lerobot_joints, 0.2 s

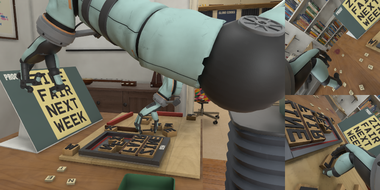R joints 69 44 -85 108 47 -68 94, 474 -59 32, 0 0 -100, 92 39 0, 39, tips 13 12 105, 17 64 105, 3 64 105. L joints 44 63 -12 97 86 -98 55, 571 373 241, 0 0 -100, -100 0 0, 27, tips 13 -12 90, 13 -67 92, 5 -37 62. Torso joints 237. Base. Camera 261 720 313, 28 -94 -17, -96 -29 0
{"right_j1.pos": 69.2, "right_j2.pos": 44.2, "right_j3.pos": -85.4, "right_j4.pos": 108.2, "right_j5.pos": 47.2, "right_j6.pos": -68.4, "right_j7.pos": 94.3, "right_grip.pos": 49, "right_thumb_x.pos": 13.1, "right_thumb_y.pos": 12.3, "right_thumb_z.pos": 104.6, "right_index_x.pos": 17.3, "right_index_y.pos": 64.1, "right_index_z.pos": 105.5, "right_middle_x.pos": 3.5, "right_middle_y.pos": 64.1, "right_middle_z.pos": 105.4, "left_j1.pos": 44.2, "left_j2.pos": 62.8, "left_j3.pos": -12.5, "left_j4.pos": 97.1, "left_j5.pos": 85.6, "left_j6.pos": -98.1, "left_j7.pos": 54.5, "left_grip.pos": 34, "left_thumb_x.pos": 12.7, "left_thumb_y.pos": -11.8, "left_thumb_z.pos": 90.3, "left_index_x.pos": 13.2, "left_index_y.pos": -66.7, "left_index_z.pos": 91.7, "left_middle_x.pos": 5.1, "left_middle_y.pos": -36.5, "left_middle_z.pos": 62.3, "t1.pos": 236.6, "forward.pos": 0.0, "left.pos": 0.0, "turn_left.pos": 0.0}

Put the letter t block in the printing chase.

{"right_j1.pos": 69.6, "right_j2.pos": 44.6, "right_j3.pos": -85.1, "right_j4.pos": 108.8, "right_j5.pos": 48.0, "right_j6.pos": -68.8, "right_j7.pos": 94.2, "right_grip.pos": 30, "right_thumb_x.pos": 13.8, "right_thumb_y.pos": 25.4, "right_thumb_z.pos": 102.7, "right_index_x.pos": 17.3, "right_index_y.pos": 56.1, "right_index_z.pos": 104.5, "right_middle_x.pos": 3.7, "right_middle_y.pos": 58.6, "right_middle_z.pos": 104.2, "left_j1.pos": 44.2, "left_j2.pos": 62.8, "left_j3.pos": -12.5, "left_j4.pos": 97.1, "left_j5.pos": 85.6, "left_j6.pos": -98.1, "left_j7.pos": 54.5, "left_grip.pos": 35, "left_thumb_x.pos": 12.7, "left_thumb_y.pos": -11.7, "left_thumb_z.pos": 90.3, "left_index_x.pos": 13.0, "left_index_y.pos": -67.1, "left_index_z.pos": 91.3, "left_middle_x.pos": 5.1, "left_middle_y.pos": -37.0, "left_middle_z.pos": 61.8, "t1.pos": 236.6, "forward.pos": 0.1, "left.pos": 0.0, "turn_left.pos": 0.0}
